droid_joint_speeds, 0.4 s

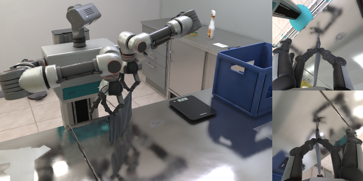R joints 106 15 -86 89 -74 99 29, 467 -5 177, -2 -1 -100, -69 -73 2, 0, tips 0 -11 145, 23 82 144, 0 5 147, -23 82 144. L joints 133 40 -108 130 -56 80 128, 302 150 176, -3 1 -100, 69 72 -1, 0, tips 0 12 144, 23 -78 145, 0 -3 147, -23 -77 145. Torso joints 633. Base. Camera 1339 -337 730, -80 40 -44, 46 89 -1

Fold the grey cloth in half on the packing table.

[-0.05, -0.07, -0.04, -0.14, -0.07, -0.02, -0.18, 1.00, 0.000, 0.000, 0.000, 0.000, 0.000, 0.000, 0.000, 0.000, 0.000, 0.000, 0.000, 0.000, -0.05, 0.00, -0.07, -0.01, -0.08, -0.05, 0.09, 1.00, 0.000, 0.000, 0.000, 0.000, 0.000, 0.000, 0.000, 0.000, 0.000, 0.000, 0.000, 0.000, 0.000, 0.000, 0.000, 0.000]
